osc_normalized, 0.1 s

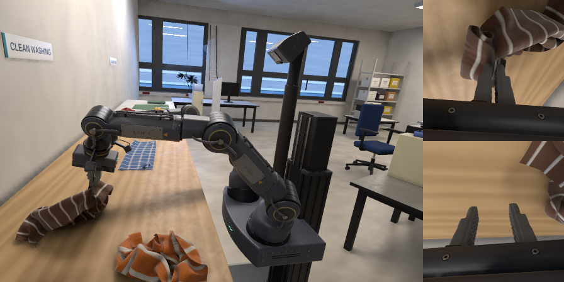R 726 -97 911, 42 4 -91, -9 100 0, 40. L 657 121 971, 20 -34 -92, 98 0 21, 4. Base. Camera 455 839 1318, -21 -94 -28, -98 19 7

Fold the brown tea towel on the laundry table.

[-0.008, -0.005, 0.004, 0.019, 0.011, -0.014, 0.27, -0.006, 0.000, 0.014, 0.001, -0.009, 0.000, 1.00, 0.000, 0.000, 0.000]
